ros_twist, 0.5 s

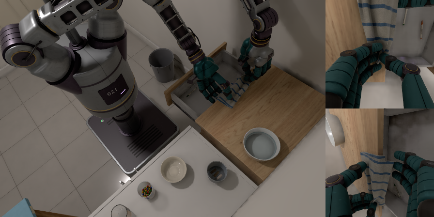R 526 425 143, 72 1 -69, -69 0 -72, 83, tips 0 -57 232, 37 55 234, 0 55 235, -37 55 234. L 552 615 179, 0 0 -100, -100 1 0, 0, tips 0 13 230, 37 -4 232, 0 -15 236, -37 -5 232. Camera 924 -135 1220, -46 22 -86, 65 74 -15

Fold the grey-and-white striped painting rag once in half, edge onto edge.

right_twist: {linear: {x: 0.011, y: -0.001, z: 0.056}, angular: {x: 0.00, y: 0.00, z: 0.00}}
right_gripper: {position: 0.085}
right_thumb: {thumb_x: 0.000, thumb_y: 0.000, thumb_z: 0.000}
right_index: {index_x: 0.000, index_y: 0.000, index_z: 0.000}
right_middle: {middle_x: 0.000, middle_y: 0.000, middle_z: 0.000}
right_ring: {ring_x: 0.000, ring_y: 0.000, ring_z: 0.000}
left_twist: {linear: {x: 0.000, y: 0.000, z: 0.000}, angular: {x: 0.00, y: 0.00, z: 0.00}}
left_gripper: {position: 0.000}
left_thumb: {thumb_x: 0.000, thumb_y: 0.000, thumb_z: 0.000}
left_index: {index_x: 0.000, index_y: 0.000, index_z: 0.000}
left_middle: {middle_x: 0.000, middle_y: 0.000, middle_z: 0.000}
left_ring: {ring_x: 0.000, ring_y: 0.000, ring_z: 0.000}
